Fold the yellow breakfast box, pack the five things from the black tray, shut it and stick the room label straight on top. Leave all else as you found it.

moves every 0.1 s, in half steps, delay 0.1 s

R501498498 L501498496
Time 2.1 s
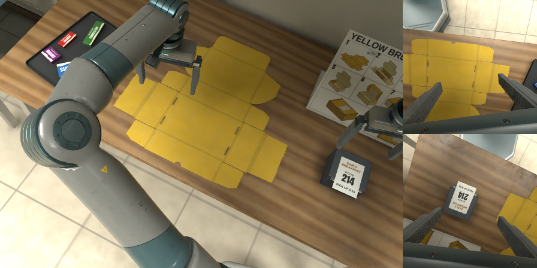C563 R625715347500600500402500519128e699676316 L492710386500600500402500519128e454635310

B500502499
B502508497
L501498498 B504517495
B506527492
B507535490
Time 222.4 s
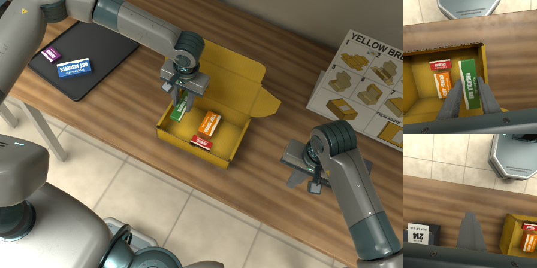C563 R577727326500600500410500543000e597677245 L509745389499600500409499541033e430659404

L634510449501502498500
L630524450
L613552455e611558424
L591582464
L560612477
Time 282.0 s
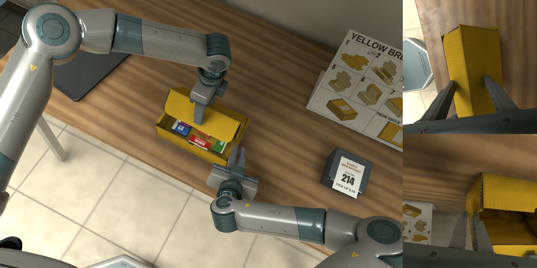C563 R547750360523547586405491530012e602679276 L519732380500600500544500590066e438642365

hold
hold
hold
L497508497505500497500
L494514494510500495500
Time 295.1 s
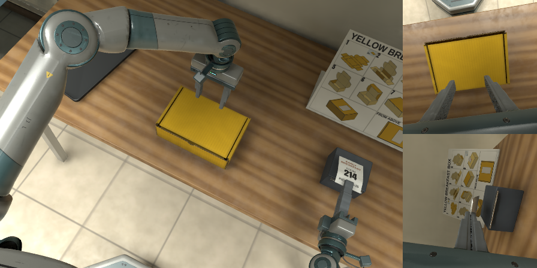C563 R621740334541509591497600492000e616687206 L523731390500600500410500544066e445641362

R389492544
R373490549
R368490550e498522623
R369492548500502500500
R371496547
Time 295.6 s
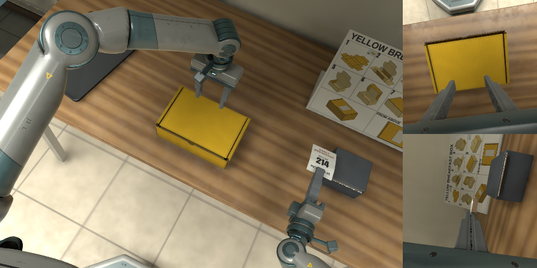C563 R598739343542509590497600492000e616691225 L523731390500600500410500544066e445642362

R371498547e477536636
R369496546
R365492547e457540646
R361492547500502500500
R357492550e435546654
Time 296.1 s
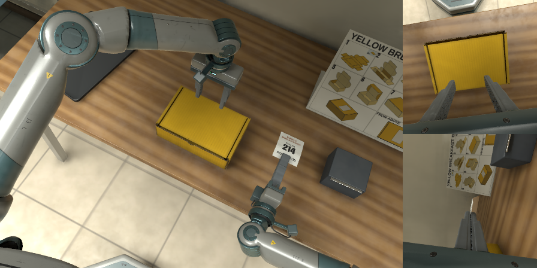C563 R577739352543509590496600492000e613696246 L523731390500600500410500544066e445642362

R357494552
R361496554e415546645
R365498553501502498500
R365500553e402542628
R367500554
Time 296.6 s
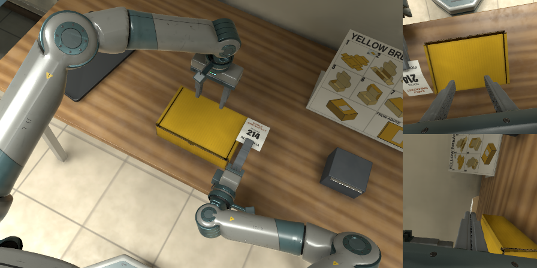C563 R548738363544509589497600492000e595707279 L523731390500600500410500544066e445642362

R369504552e393538608
R375510548
R385514543
R397518538e407534567
R417516530
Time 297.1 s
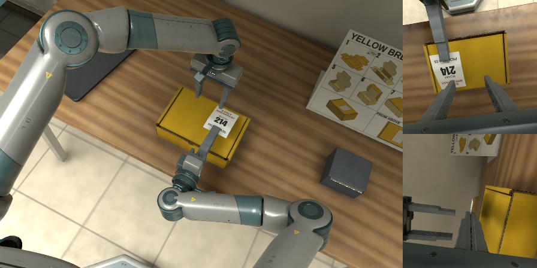C563 R525740373545508589497600492000e576715297 L523731390500600500410500544066e445642362

R438514524
R462508513
R479504506
hold
hold
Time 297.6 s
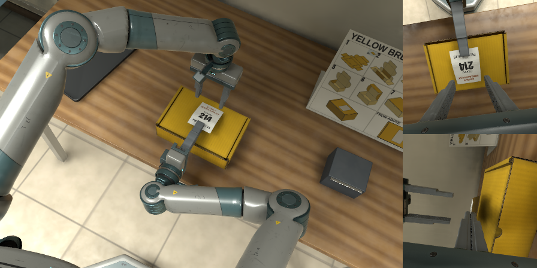C563 R517742376544508589497600492000e568717301 L523731390500600500410500544066e445642362

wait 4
R501498498
R503498499
hold
hold
hold
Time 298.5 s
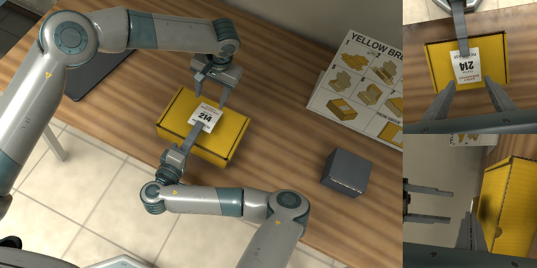C563 R518743376544508589497600492000e569717301 L523731390500600500410500544066e445642362

hold
R496502501
R495508503
R495514503
R496516501
R496520499497500501500
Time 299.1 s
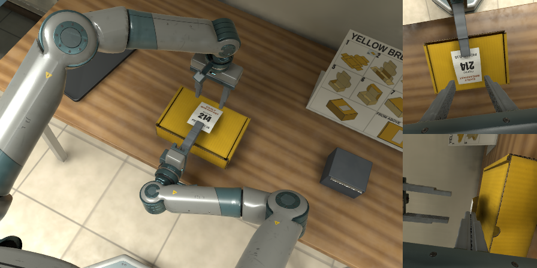C563 R517744377544508589497600492000e568718301 L523731390500600500410500544066e445642362

R497522497495500503500e496506499
R496522494492500506500
R494520492490500505500
R494518492490500505500
R494514492490500505500
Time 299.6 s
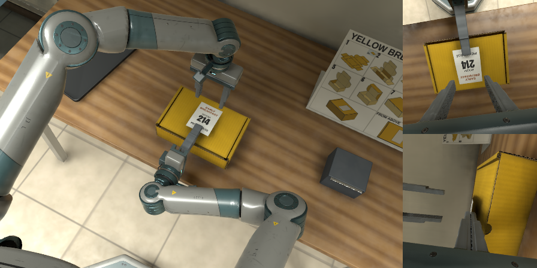C563 R516749376544514589494599488000e567720301 L523731390500600500410500544066e445642362

hold
hold
hold
hold
L501510503500500500464
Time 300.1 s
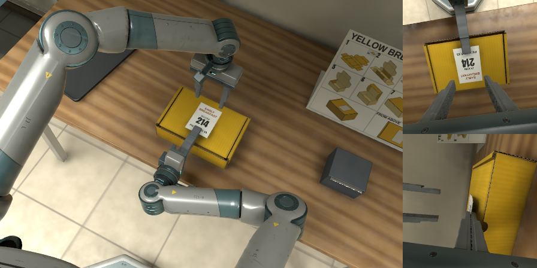C563 R516750376544517588493599484000e568720301 L523731390500600500410500544066e445642362

L506526506
L508552513
L510572516
L506584515
L503586509e518560508
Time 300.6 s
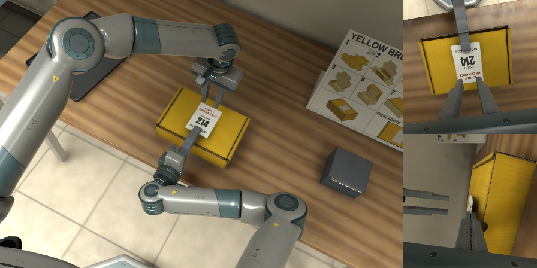C563 R516750376544517588493598484000e568720301 L525740392500600499410500544030e448649363

L501574504
L499560502
L500544500
L500530500
hold
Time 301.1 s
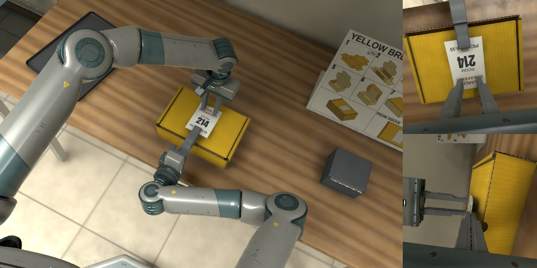C563 R516750376544517588493599484000e568720301 L525752393500600499410500544030e450656364

L498506499
hold
hold
R499496497500500500514
R499494497500500500508
